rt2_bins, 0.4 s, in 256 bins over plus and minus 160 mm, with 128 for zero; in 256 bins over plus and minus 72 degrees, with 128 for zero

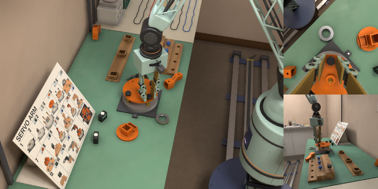R 604 17 102, -1 -2 -100, 79 62 -2, 33. Base. Camera 419 1253 1339, 12 -70 -71, -98 -21 4

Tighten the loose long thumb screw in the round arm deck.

0 128 127 128 129 129 188 234 128 128 128
